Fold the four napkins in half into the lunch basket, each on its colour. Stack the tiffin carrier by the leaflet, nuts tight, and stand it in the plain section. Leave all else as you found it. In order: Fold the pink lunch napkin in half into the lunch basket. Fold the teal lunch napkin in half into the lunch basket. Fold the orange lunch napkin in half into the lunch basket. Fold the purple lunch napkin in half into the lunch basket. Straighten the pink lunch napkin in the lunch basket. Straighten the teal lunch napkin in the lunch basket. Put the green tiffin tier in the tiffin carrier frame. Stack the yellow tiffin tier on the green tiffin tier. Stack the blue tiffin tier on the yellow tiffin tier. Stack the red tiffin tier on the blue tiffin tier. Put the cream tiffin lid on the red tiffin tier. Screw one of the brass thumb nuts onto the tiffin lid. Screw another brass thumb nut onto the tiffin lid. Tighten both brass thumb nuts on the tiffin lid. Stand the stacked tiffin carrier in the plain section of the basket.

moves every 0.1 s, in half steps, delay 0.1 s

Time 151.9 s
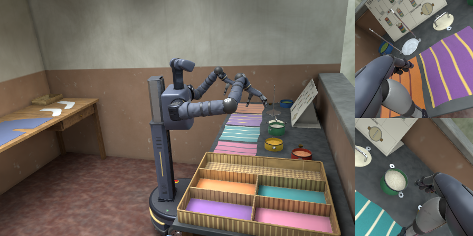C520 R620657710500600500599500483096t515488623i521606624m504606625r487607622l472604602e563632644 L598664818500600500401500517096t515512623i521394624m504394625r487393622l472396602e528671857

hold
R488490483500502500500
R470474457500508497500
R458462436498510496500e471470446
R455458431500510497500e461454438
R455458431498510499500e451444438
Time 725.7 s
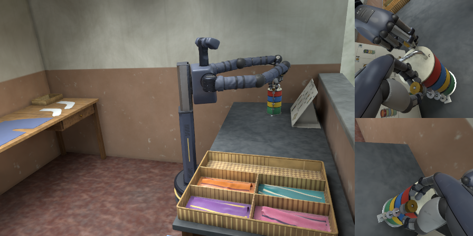C520 R678655798499600500469500595042t515518624i523575625m506575625r490540566l479539560e628619729 L692656829500600500525500597017t515470624i524439625m507438625r490457556l478458551e626611864

hold
Rt500505500i500495500m501496500
hold
Rt500505500i500495500m500496500
Rt500504500i500495500m500496500
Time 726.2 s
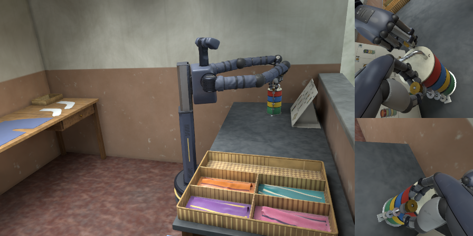C520 R678655798499600499469500595034t515522624i523571625m507572625r490540566l479539560e628619729 L692656829500600500525500597017t515470624i524439625m507437625r490457556l478458551e626611864

Rt500504500i500495500m500496500
Rt500504500i500495500m500496500
Rt500504500i500495500m500496500
Rt500504500i500495500m500496500 Lt501482494
Rt500504500i500495500m500496501
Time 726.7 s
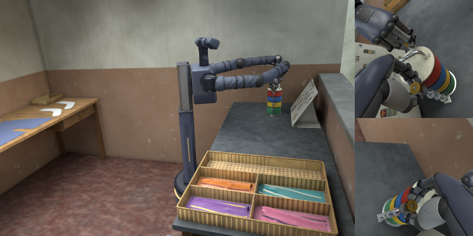C520 R678655798499600499469500595022t515528624i524564626m506566625r490540566l479539560e628619729 L692656829500600500525500597017t515470624i524439625m507437625r490457556l478458551e626611864

Rt500502500i500500499m500496501
R500500500500510500500t500504499i500497499m500499499r500500499
R501500498500536500500t500509497i499495498m500497497r500500497l500501498e499502449
R500500497500558500500t501511497i499494499l501500497e495500426 Le501506498
R500500497500568500500m500496498r500500497l501500497e495496431
R500500500500568500500t502510497i499493498m499494498r500500497l501500497e491490438
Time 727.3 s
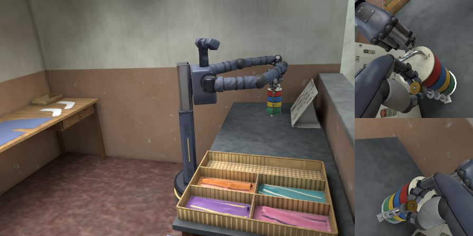C520 R678655798499600499492501600018t514530624i524563625m507565625r490540564l479539558e628619720 L692656829500600500525500597017t515470624i524439625m507438625r490457556l478458551e626612864

R500500500500568500500t502511497m499493498r500500497e490482450
R501500498500568500500t502512497i499493498r500500497l500500498e490474460
R501500498500568500500r500500497l500500498e492466474
R501500498500568500500l500500498e495466486
R501500498500568500500r500501497l500501498e497468498
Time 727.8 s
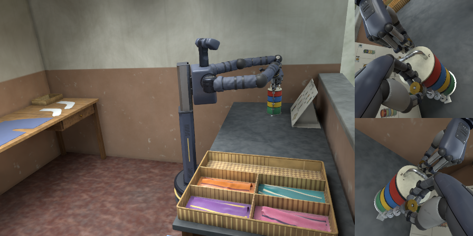C520 R678655798499600500552501585017t515531624i524562625m506564625r490540560l479539554e626614709 L692656829500600500525500597017t515470624i524439625m507437625r490457556l478458551e626612864

R501502498500568500500t501508498i498494498m500496498
R500502500498568499500t501507498l500501499
R501502498498568499500t501509497m500495498r500501499l500501499
R501502498500568500500t501508498m500496499
R501500498499568502500r499501499l500501499e504476548
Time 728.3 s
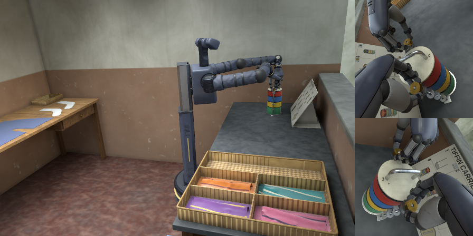C520 R678655798500600500592500539018t516530624i524563625m506564624r490541557l479541552e626606712 L692656829500600500525500597017t515470624i524439625m507437625r490457556l478458551e626612864

R500502497499568502500t500509497r499501499e503478555
R500502497497568500500t500510497r499502499e503486560
R500502497498568499500t500511497i499493498m500496498e501494561
R501500498498568499500t500512497i499492498m500495498e499496564
R501500498499568502500e499510567
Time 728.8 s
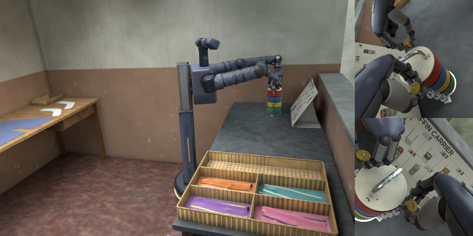C520 R678655798500600500597500477018t516530624i524563625m506563625r490543556l478542551e627602727 L692656829500600500525500597017t515470624i524439625m507437625r490457556l478458551e626612864

R500500497499556502500t500513496i498493498e501524556
R498500499500530500500m500497499e501520528
R498500499500510500500
hold
hold
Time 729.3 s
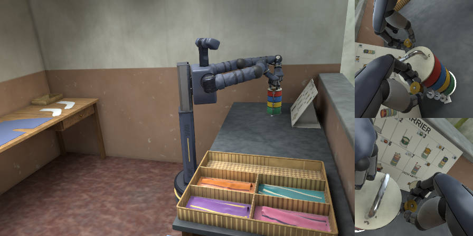C520 R678655798500600500581500441017t516530624i524562625m506563624r490543556l478542551e627606738 L692656829500600500525500597017t515470624i524439625m507437625r490457556l478458551e626612864

Rt500508498i499496499m500498499
Rt500501500i500499500m500499500
Rt500499500i500501500m500501500
Rt500498500i500502500m500503500
R498502499t500497500i500504500m500504500
Rt499494500i500508500m500507500r500499501l500499501
Rt499490500i499512500m500509501r500499502
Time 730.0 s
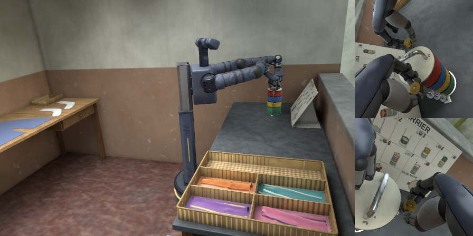C520 R678655797499600500581500441025t516526624i524566626m506566625r490543556l478542551e627606737 L692656829500600500525500597017t515470624i524439625m507437625r490457556l478458551e626612864

Rt499493500i499509500r500498506l501498505
Rt500496500i500504500r500499504l501499504
Rm501502500l501498504
Rr500498503l500500504
Rr500498503l500500504
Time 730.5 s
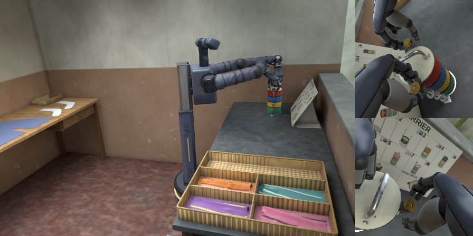C520 R678655797499600500581500441042t515518624i524575626m506575625r490541561l479539556e627606737 L692656829500600500525500597017t515470624i524439625m507437625r490457556l478458551e626612864

R500500500500488500500r500499503
R500500500500460500500
R501500498500436500500r500501501
R501500498502426501500r500501501
R501500498502424501500r500501501e499502429
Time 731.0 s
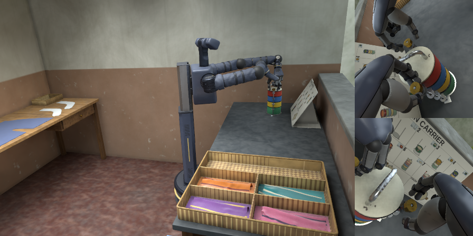C520 R678655797499600499596500471042t515518624i524575626m507575625r490540565l478539560e627606730 L692656829500600500525500597017t515470624i524439625m507437625r490457556l478458551e626612864

R500498500502426501500r500500501e495504434
R500498500502426501500e494512438
R500500500503426500500e495520446
R502500501503424500500e493520452
R502500501502424501500
